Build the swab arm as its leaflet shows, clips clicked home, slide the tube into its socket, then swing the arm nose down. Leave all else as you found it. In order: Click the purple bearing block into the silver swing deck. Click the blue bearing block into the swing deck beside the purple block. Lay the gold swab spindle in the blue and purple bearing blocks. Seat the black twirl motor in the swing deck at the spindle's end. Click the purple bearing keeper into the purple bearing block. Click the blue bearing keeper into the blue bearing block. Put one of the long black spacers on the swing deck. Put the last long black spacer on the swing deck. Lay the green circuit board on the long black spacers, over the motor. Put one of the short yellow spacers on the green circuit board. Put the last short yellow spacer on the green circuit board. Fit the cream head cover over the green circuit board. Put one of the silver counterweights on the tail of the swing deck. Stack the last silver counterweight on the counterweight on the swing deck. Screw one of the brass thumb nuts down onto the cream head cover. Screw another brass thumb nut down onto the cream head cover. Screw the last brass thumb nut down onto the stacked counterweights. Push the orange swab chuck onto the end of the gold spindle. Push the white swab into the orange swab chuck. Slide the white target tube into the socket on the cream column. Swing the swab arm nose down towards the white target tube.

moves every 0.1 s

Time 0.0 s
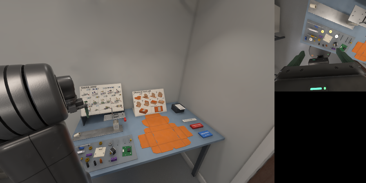C523 R408592360500600500578500562110e454513282

R500500499500500500460
R502496499500499500460
R506491499500498500460
R514497498500495500500
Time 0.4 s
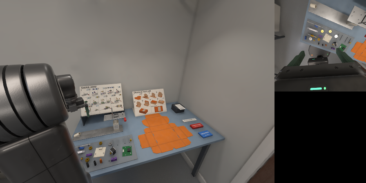C523 R410590360500600500577500564107e455513281

R522510497500491500500
R527522496500487500460
R529530495500484500460
R529535495500482500472
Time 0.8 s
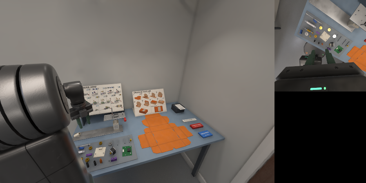C523 R421600358500600500562500579027e458513278

R529537496500482500500
R528537496501482500500
R527537496501482500500
R526538496500482499500
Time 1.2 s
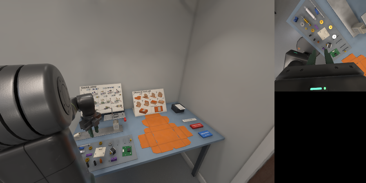C523 R433616356499600500539500592027e458513279

R526539496500482499500
R525539496501481500500
R525538496501481500500
R524539496500482500500
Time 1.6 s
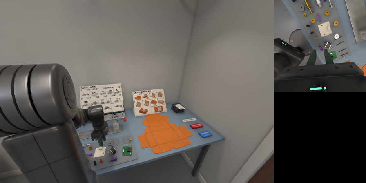C523 R443633355499600500512500599027e456513285

R523540497500482500500
R522540497501482499500
R522539497501483499500
R519536497500485500500
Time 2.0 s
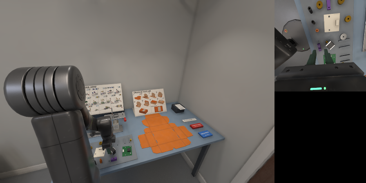C523 R453651353500600500486500599027e453516298

R515532497500487500500
R510524498500491500500
R505517498501495499500
R502510499
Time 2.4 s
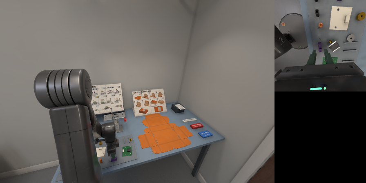C523 R457660353500600500475500597027e451519310

R500504499500499500500
hold
hold
hold
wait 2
